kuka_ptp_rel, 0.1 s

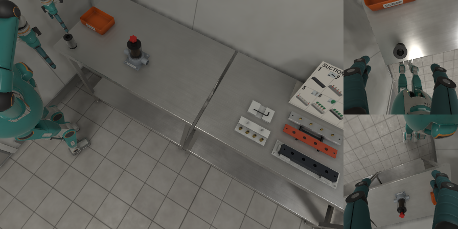R joints 12 147 45 92 -28 107 134, 296 -220 1307, 1 0 -100, 0 100 0, 126, tips 0 -75 146, 12 74 147, -12 74 147. L joints 109 57 -60 93 -77 107 -26, 485 141 1105, 2 0 -100, 0 -100 0, 126, tips 0 75 145, 12 -74 147, -12 -74 147. Torso joints 452. Base. Camera 292 -1024 2088, 28 26 -92, 74 -67 4

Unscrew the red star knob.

R: PTP_REL {A1 -0.37, A2 0.06, A3 0.63, A4 -0.33, A5 -0.18, A6 0.49, A7 0.25}
L: PTP_REL {A1 -0.23, A2 -0.06, A3 0.66, A4 -0.22, A5 -0.11, A6 0.48, A7 -0.12}
SET_torso({t1 -1.3})
